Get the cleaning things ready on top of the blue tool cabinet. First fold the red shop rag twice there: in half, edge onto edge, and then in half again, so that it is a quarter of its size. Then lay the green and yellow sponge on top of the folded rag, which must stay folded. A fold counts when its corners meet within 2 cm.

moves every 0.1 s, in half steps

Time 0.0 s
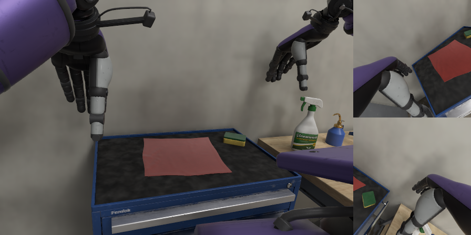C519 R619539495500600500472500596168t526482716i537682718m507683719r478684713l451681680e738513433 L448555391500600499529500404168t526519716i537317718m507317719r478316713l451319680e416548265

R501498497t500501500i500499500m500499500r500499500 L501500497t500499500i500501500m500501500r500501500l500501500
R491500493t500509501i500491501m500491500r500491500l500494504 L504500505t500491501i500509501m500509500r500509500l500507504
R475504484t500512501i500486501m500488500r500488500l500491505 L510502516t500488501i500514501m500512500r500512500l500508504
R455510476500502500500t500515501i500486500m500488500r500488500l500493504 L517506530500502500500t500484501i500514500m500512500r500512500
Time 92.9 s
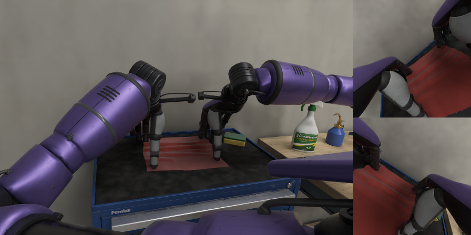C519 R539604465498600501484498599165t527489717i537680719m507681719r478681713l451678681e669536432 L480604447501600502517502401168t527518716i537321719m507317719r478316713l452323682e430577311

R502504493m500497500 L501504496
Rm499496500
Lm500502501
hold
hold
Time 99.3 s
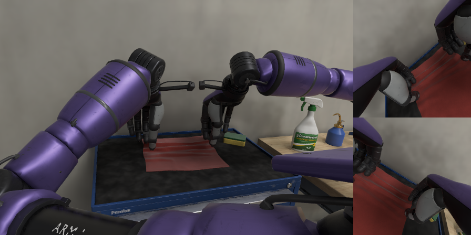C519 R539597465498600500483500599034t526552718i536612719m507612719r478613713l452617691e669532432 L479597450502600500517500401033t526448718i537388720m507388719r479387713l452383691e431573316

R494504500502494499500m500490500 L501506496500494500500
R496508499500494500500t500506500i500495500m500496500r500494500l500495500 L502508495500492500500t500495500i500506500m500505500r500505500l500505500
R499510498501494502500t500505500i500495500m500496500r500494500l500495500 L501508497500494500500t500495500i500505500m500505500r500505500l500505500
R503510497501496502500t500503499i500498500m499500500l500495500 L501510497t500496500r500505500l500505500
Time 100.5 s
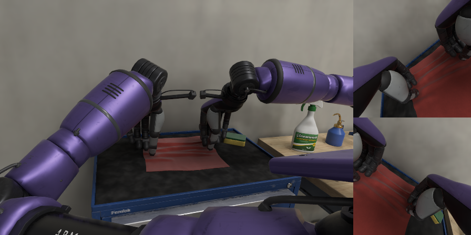C519 R538604465498600500478500598011t526564717i536601719m507602719r478604713l451607691e670536432 L479604450502600500521500402016t527439718i537398719m507397719r479397713l452393691e432576315

R501508497 L501508497t500499500
R501508497t500497501 L501510497
hold
Rt500496501m500501501
hold
Rt500501501i500498501m500497501r500495500l500496500 Lt500496500i500504500m500504500r500504500l500504500
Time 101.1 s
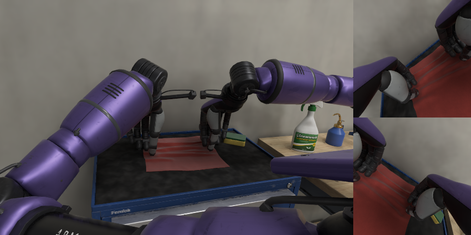C519 R538604465498600500478500598012t526563717i536602719m507602719r478604713l451607691e670537432 L479604450502600500521500402015t526439718i537397719m507397719r479397713l452393691e432576315

Rt500503501i500497501m500496501l500495500 Lt500495500m500505500r500505500l500505500
Ri500496500m500495500r500494500l501495500 Lt500495500i500505500m500505500r500505500l500505500
Rt500505500i500494500m500495500r500494500l501495500 Lt500494500i500505500m500505500r500505500l500505500
Rt500506500i500494500m500495500r500494500l500495500 Lt500494500i500505500m500505500r500505500l500505500
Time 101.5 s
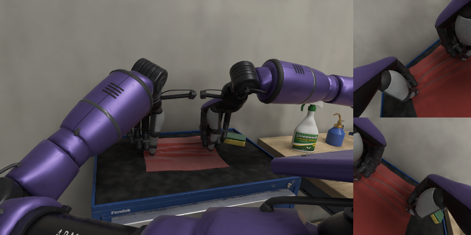C519 R538604465498600500478500598003t526567718i536596720m507595719r478595713l452600691e670537432 L479604450502600500521500402004t526434718i537404720m507404719r479403713l452400691e432576315

Ri500494500m500495500r500494500l500495500 Lt500494499i500505500m500505500r500505500l500505500
Rt500506500i500493500m500495500r500494500l500495500 Lt500493499i500505500m500505500r500505500l500505500
Rt500507500i500493500m500495500l500495500 Lt500494499i500505500m500505500r500505500l500505500
Rt500503499i500497499m500499500l500495500 Lt500495500i500506500m500505500r500505500l500505500
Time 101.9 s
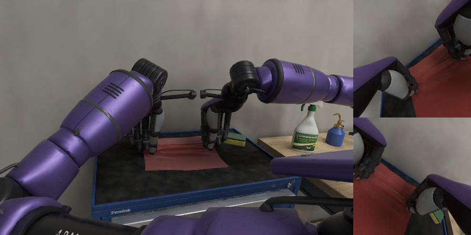C519 R538603464498600499478500598000t526570719i537590720m507589720r478589713l452594691e670537432 L479604450502600500521500402000t526429718i537409720m507410719r478410713l452406691e432576315

Rt501509497i500494498m500498499 Lt500495500l500503500
Rt501514496i500492498m500497499 Lt500498499i500503499m500501499
Rt502516495i499491497m500496498 Lt501492497i500505498m500503498
Ri499491497 Lt501488496i499507497m500504498
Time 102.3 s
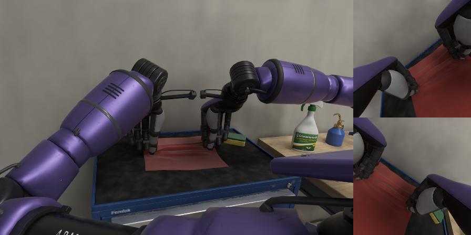C519 R538604464498600500478500598000t525573718i537590720m507588719r478588713l452591691e670537432 L480604450502600500521500402000t526429718i537411720m507411719r478412713l452409691e432576315

Lt501485495i499508497m500505498
Rt502514496 Lt501486496
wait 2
Rt502516495i499489496m501497499 Lt502483495i499510497m501505498
Rt503524491i498485494m501495498 Lt503476491i498514495m501507497
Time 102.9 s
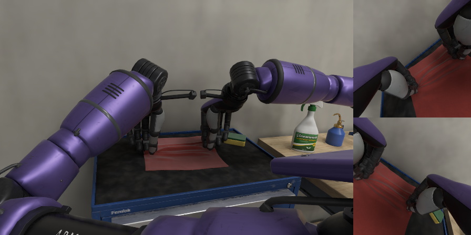C519 R538604465498600500478500598000t525574718i537591721m507588718r478588713l452591691e670537432 L480604450502600500521500402000t526428718i537411720m507411719r478412713l452409691e432576315

Rt503527490i498483494m501494498 Lt503473490i498515494m501508496
R502508499 L499508498
R501500497t504526490m500494497 L499500496
R503490497 L499490496
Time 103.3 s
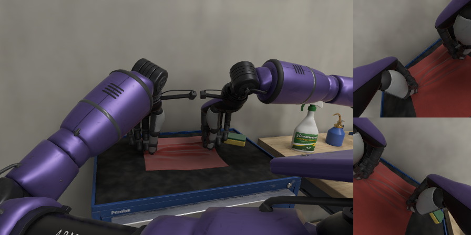C519 R538604465498600500478500598000t525574718i537590720m507587719r478588713l452591691e670537432 L479604450502600500521500402000t526428718i537410720m507411719r478412713l452409691e432576315

R502480495 L501482496
R502472495 L502474495
R501472497 L503472497
R499478498 L500474500
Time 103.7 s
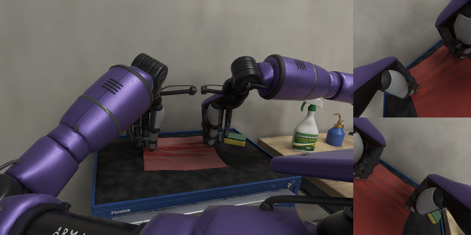C519 R538599464498600500478499598000t525574718i537590720m507587719r478588713l452591691e670534432 L479599449502600501521500402000t526427718i537411720m507411719r478412713l452409691e431575316

R499486498 L500486500
R501494497t501498500i499501499m500504501r500504500l500504500 L501494497
Ri499501499
Ri500501499
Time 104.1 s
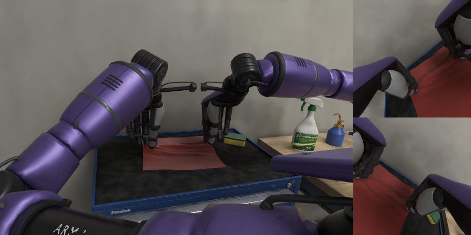C519 R538598464498600500478500598000t524570719i536588720m507589719r478591713l452594691e670533432 L479598449502600500521500402000t526427718i537410720m507411719r478412713l452409691e432574317

Ri500503500
Ri500504500
Rt502503499i500504500 L501500497
Ri501505500
hold
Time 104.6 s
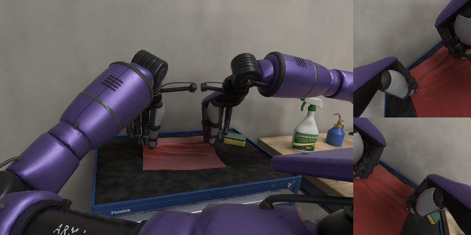C519 R538598464498600500478500598000t524570718i537590720m507591720r478592713l452595691e670533432 L479598450502600500521500402000t526427718i537410720m507411719r478412713l452409691e432574317

hold
Rt502503499i500500499
Rt502510497i499495498m500498499
Rt503518494i499490497m501496498
hold
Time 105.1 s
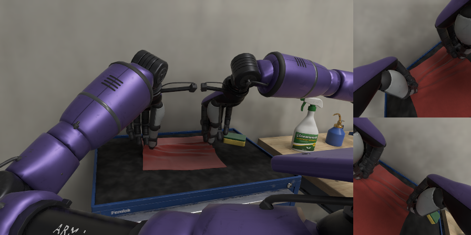C519 R538598464498600500478500598000t525574717i537592719m507590719r478592713l452595691e670533432 L479598450502600500521500402000t526427718i537410720m507411719r478412713l452409691e432574316

Rt502507497i500495498m500499499
Rt501500500i500499500m500501500
Rt501499500
Rt501501500
Rt501501499
Ri500499499
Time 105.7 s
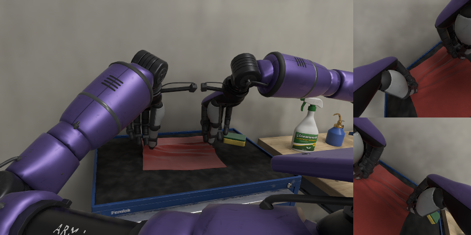C519 R538598464498600500478500598000t525572717i538592720m507591719r478592713l452595691e670533432 L479598450502600500521500402000t526427718i537410720m507411719r478412713l452409691e432574316

Rt501502499
Ri500499499
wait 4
Rt501503500
hold
